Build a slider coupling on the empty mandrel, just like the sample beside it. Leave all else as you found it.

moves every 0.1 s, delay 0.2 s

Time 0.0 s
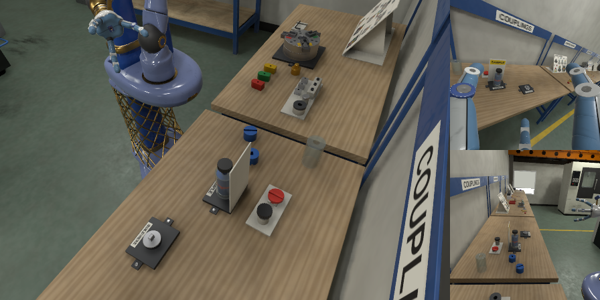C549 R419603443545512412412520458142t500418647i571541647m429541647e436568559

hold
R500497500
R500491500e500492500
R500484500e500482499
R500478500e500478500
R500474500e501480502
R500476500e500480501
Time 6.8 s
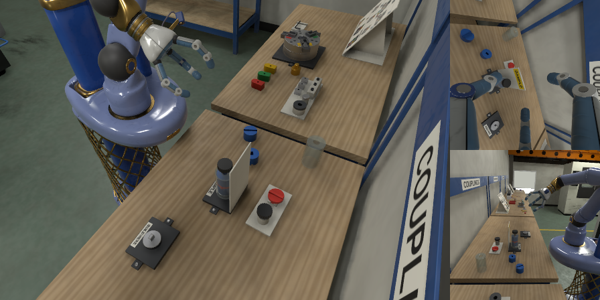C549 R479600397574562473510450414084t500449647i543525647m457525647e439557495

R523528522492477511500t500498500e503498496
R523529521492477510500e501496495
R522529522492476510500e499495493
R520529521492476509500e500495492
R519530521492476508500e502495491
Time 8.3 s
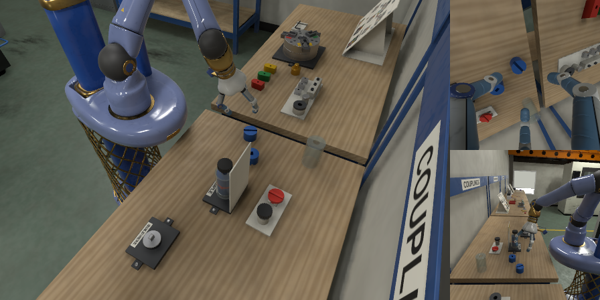C549 R510653434535592514589462526085t500449647i544525647m456525647e451558487

R502521506499497500500
R501514503
R500508501500500500500
R500503501
hold
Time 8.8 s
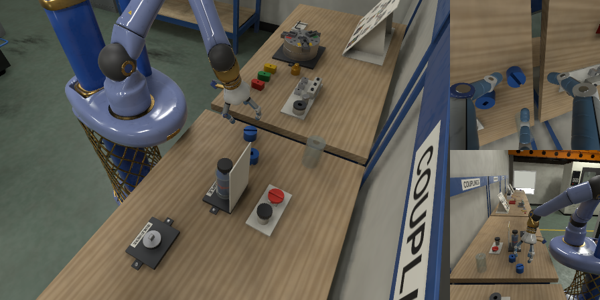C549 R513667440531594514585466539085t500449647i544525647m456525647e458564489

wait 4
R500500499
hold
hold
hold
R507510494t500505500i496498500m504498500
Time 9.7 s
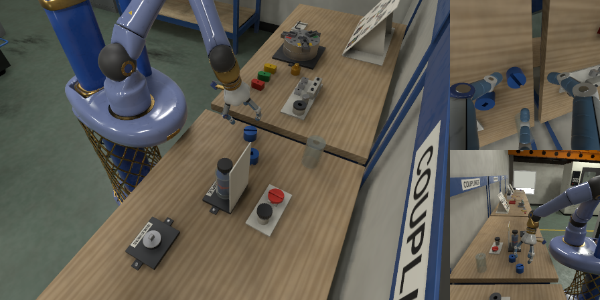C549 R513668440531594514585466540085t500449647i544525647m456525647e458564489

R514521489500500499500
R514528490t500505500
R509530494499500499500t500505500i496497500m504497500
R505528497t500505500i496497500m504497500
R502524498t500505500i496497500m504497500
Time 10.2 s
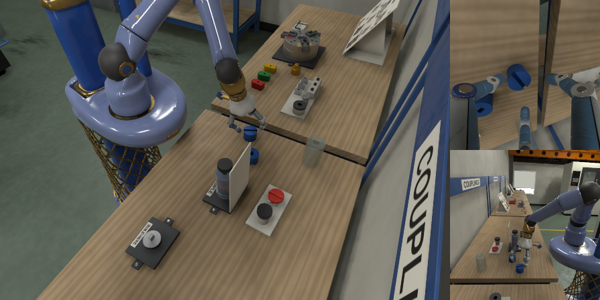C549 R518678436531594514585466540076t500454647i540523647m460523647e467570486

R500517499500500499500t500505500i495498500m505497500
R500509500t500505500i495498500m505498500
R499504500t500505500i495498500m505498500
R500501500t500505500i495497500m505497500
Rt500505500i495497500m505497500
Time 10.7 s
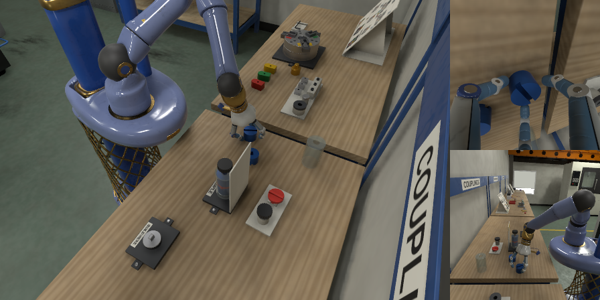C549 R519687436532594514585465540063t500461647i535520647m465520647e474578485

Rt500500499i495497500m505497500
Rt500499500i495497500m505497500
Ri499499500m505497500
Rm505497499
Rm502499499
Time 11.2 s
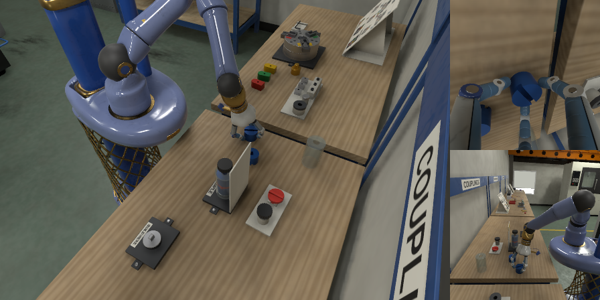C549 R519688436532594514585465540051t500464646i529517647m472516647e474578485

Rt500504499i494496498m505497498
Rt500507498i489494496m509495496
Rt500510497i486492495m512493495
hold
Ri488493496m511494496
Rt500508498
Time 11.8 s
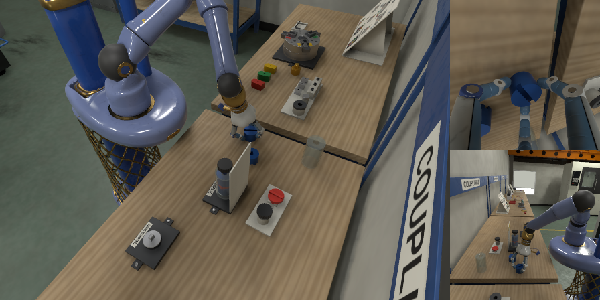C549 R519688436532594514585465540047t500465646i527516646m475514646e474578485

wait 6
R499491499
R497481497500501500500
R492474492500504500500
R487468486500508500500
R481465480500513500500
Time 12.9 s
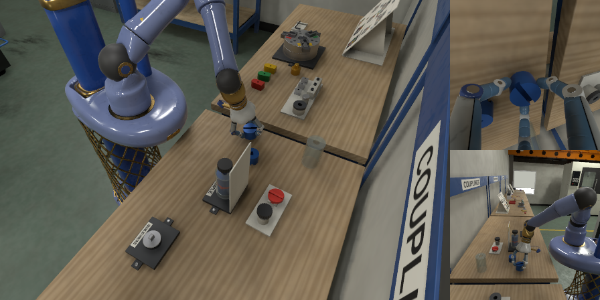C549 R518684435532594514585465539046t500466646i527515646m476513646e472576485

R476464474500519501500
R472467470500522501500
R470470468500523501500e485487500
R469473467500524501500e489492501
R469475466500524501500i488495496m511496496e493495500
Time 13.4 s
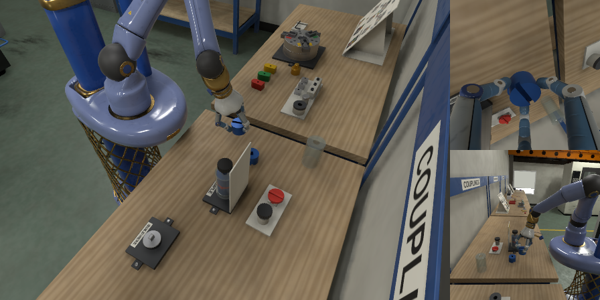C549 R507665423535594504593465515046t500466646i527515646m476513646e461563484

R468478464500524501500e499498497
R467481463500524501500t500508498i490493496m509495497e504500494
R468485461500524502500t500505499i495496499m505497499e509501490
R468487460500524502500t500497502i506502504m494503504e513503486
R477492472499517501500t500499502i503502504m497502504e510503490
